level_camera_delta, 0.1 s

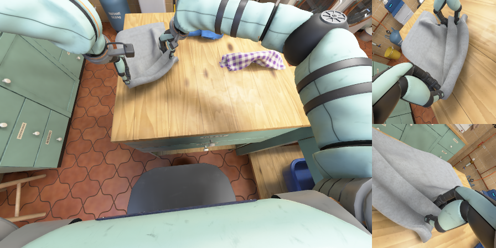R -57 384 440, 4 100 -4, -77 6 63, 1, tips 14 34 103, 19 48 104, 4 48 105. L -184 335 274, 5 96 -28, 18 -28 -94, 0, tips 15 -35 103, 17 -48 105, 3 -47 105. Base. Head -6 54. Camera 1222, 3 94 35, 100 -3 0

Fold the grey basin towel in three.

R501492498500500500499t502524488i498483492m500491496 L500500500500500500499t501481491i499517493m502508496 B500500500
